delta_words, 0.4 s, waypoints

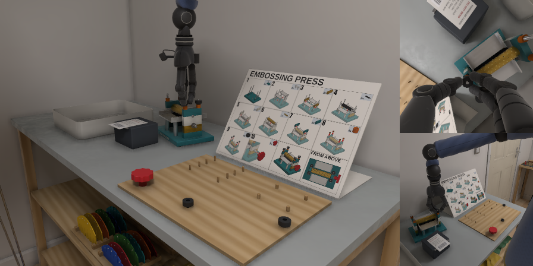R -51 227 1135, 0 100 0, 22 0 98, 13, tips 0 -19 176, 15 16 178, -15 17 177. Base. Camera 389, 0 29 96, 100 0 0

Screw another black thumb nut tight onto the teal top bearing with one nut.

R left 1 away 1 cw 41 close 13t500508497i500495498m500494498 B500500500
